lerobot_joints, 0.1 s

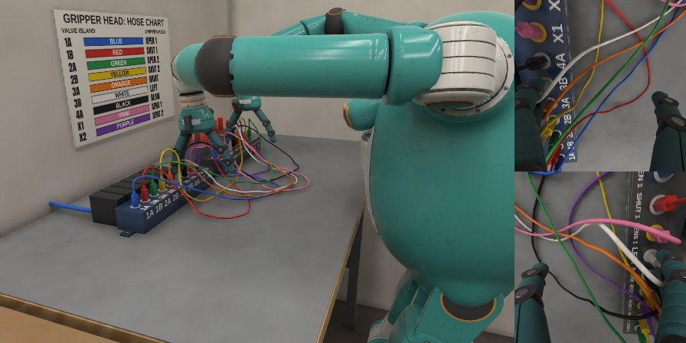R joints 102 57 -105 78 115 -73 34, 518 -257 92, -9 1 -100, 100 0 -9, 126, tips 0 -75 145, 12 76 146, -12 75 145. L joints 92 32 -77 67 97 -89 53, 514 55 93, -11 -2 -99, -99 1 11, 126, tips 0 75 146, 12 -75 146, -12 -76 146. Torso joints 487. Base. Camera 69 861 391, 34 -89 -32, -94 -35 -1
{"right_j1.pos": 101.9, "right_j2.pos": 57.0, "right_j3.pos": -105.3, "right_j4.pos": 77.7, "right_j5.pos": 114.7, "right_j6.pos": -73.3, "right_j7.pos": 33.9, "right_grip.pos": 100, "right_thumb_x.pos": 0.0, "right_thumb_y.pos": -74.9, "right_thumb_z.pos": 145.4, "right_index_x.pos": 11.5, "right_index_y.pos": 75.5, "right_index_z.pos": 146.1, "right_middle_x.pos": -11.5, "right_middle_y.pos": 75.5, "right_middle_z.pos": 145.5, "left_j1.pos": 92.2, "left_j2.pos": 31.7, "left_j3.pos": -76.6, "left_j4.pos": 67.4, "left_j5.pos": 97.1, "left_j6.pos": -88.9, "left_j7.pos": 53.1, "left_grip.pos": 100, "left_thumb_x.pos": 0.0, "left_thumb_y.pos": 75.0, "left_thumb_z.pos": 145.5, "left_index_x.pos": 11.5, "left_index_y.pos": -75.1, "left_index_z.pos": 146.0, "left_middle_x.pos": -11.5, "left_middle_y.pos": -76.2, "left_middle_z.pos": 145.9, "t1.pos": 487.0, "forward.pos": 0.0, "left.pos": 0.0, "turn_left.pos": 0.0}

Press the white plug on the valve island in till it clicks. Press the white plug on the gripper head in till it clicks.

{"right_j1.pos": 101.4, "right_j2.pos": 55.5, "right_j3.pos": -105.3, "right_j4.pos": 75.2, "right_j5.pos": 115.9, "right_j6.pos": -75.5, "right_j7.pos": 32.0, "right_grip.pos": 100, "right_thumb_x.pos": 0.0, "right_thumb_y.pos": -75.2, "right_thumb_z.pos": 146.1, "right_index_x.pos": 11.5, "right_index_y.pos": 71.3, "right_index_z.pos": 147.9, "right_middle_x.pos": -11.5, "right_middle_y.pos": 72.2, "right_middle_z.pos": 147.8, "left_j1.pos": 92.3, "left_j2.pos": 30.8, "left_j3.pos": -76.6, "left_j4.pos": 65.3, "left_j5.pos": 98.1, "left_j6.pos": -90.0, "left_j7.pos": 51.6, "left_grip.pos": 94, "left_thumb_x.pos": 0.0, "left_thumb_y.pos": 74.9, "left_thumb_z.pos": 145.6, "left_index_x.pos": 11.5, "left_index_y.pos": -73.4, "left_index_z.pos": 147.1, "left_middle_x.pos": -11.5, "left_middle_y.pos": -68.6, "left_middle_z.pos": 148.0, "t1.pos": 484.9, "forward.pos": -0.1, "left.pos": 0.0, "turn_left.pos": 0.0}
